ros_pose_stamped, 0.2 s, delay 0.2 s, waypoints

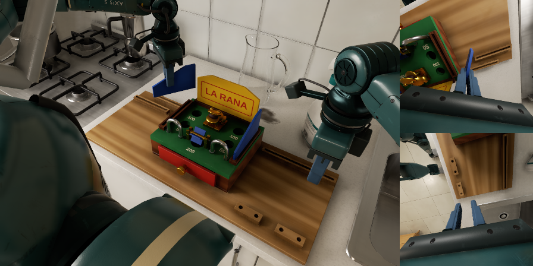R 405 -281 1119, 0 0 -100, 100 0 0, 22. L 544 166 1069, 1 0 -100, 55 84 0, 5. Base. Camera 18 -277 1515, 61 39 -69, 55 -83 2
right_pose: {position: {x: 0.4052, y: -0.2813, z: 1.1191}, orientation: {x: -0.707, y: -0.707, z: 0.002, w: 0.001}}
right_gripper: {position: 0.0225}
left_pose: {position: {x: 0.5437, y: 0.1657, z: 1.0694}, orientation: {x: 0.286, y: 0.958, z: -0.001, w: 0.003}}
left_gripper: {position: 0.0052}
base: {forward: 0.0000, left: 0.0000, turn_left: 0.000}

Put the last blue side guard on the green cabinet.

right_pose: {position: {x: 0.4054, y: -0.2810, z: 1.1190}, orientation: {x: -0.707, y: -0.707, z: 0.000, w: 0.002}}
left_pose: {position: {x: 0.5020, y: 0.1256, z: 1.0775}, orientation: {x: 0.033, y: 0.999, z: -0.002, w: -0.002}}
left_gripper: {position: 0.0002}
base: {forward: -0.0008, left: 0.0003, turn_left: 0.000}
